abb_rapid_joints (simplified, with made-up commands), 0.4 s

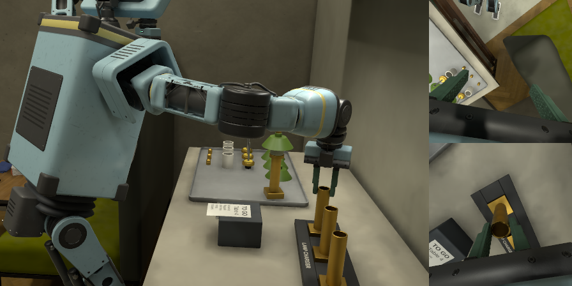R joints 44 89 -32 96 -91 83 -23, 380 -578 962, 1 1 -100, 50 -87 0, 32. L joints 4 139 37 119 138 -79 47, 353 249 1213, 0 0 -100, 0 100 0, 110. Torso joints 470. Base. Camera -516 -1195 1382, 62 73 -28, 77 -64 4
T_ROB_R: MoveAbsJ [44.1,89.5,-32.2,96.4,-90.9,83.1,-23.2], v10, fine, tool0;
T_ROB_R: g_MoveTo 32.1;
T_ROB_L: MoveAbsJ [3.7,138.9,36.8,118.8,137.9,-78.9,46.5], v10, fine, tool0;
T_ROB_L: g_MoveTo 110.0;
Set_torso [469.9];
Set_base [0.0,0.0,0.0];

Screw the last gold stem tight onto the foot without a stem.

T_ROB_R: MoveAbsJ [44.1,89.5,-32.2,96.4,-90.9,83.1,-23.7], v10, fine, tool0;
T_ROB_R: g_MoveTo 48.1;
Set_base [0.0,0.2,0.0];
